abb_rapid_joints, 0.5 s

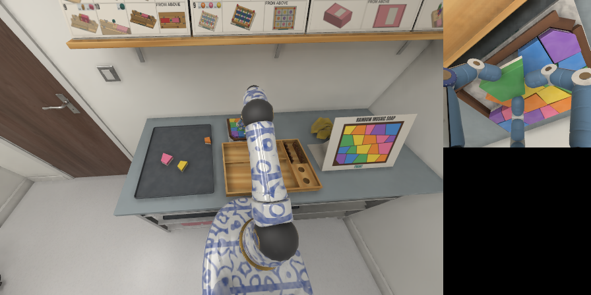R joints -6 56 -20 64 19 64 -40, 652 -52 82, -1 0 -100, 91 42 -1, 37, tips 0 -30 133, 16 10 129, -27 17 134. Torso joints 588. Base. Camera 15 146 745, 61 -4 -79, -6 -100 0
MoveAbsJ [-5.6,55.8,-20.4,64.1,18.5,63.7,-39.9], vmax, fine, tool0;
g_MoveTo 37.1;
Set_thumb [0.0,-29.6,133.4];
Set_index [16.1,9.6,128.5];
Set_middle [-26.6,16.6,133.9];
Set_torso [587.8];
Set_base [0.0,0.0,0.0];

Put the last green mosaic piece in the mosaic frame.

MoveAbsJ [-4.3,57.4,-20.3,62.0,18.8,63.7,-40.1], vmax, fine, tool0;
g_MoveTo 22.1;
Set_thumb [0.0,-21.1,129.1];
Set_index [15.3,9.4,128.1];
Set_middle [-19.5,5.8,128.7];
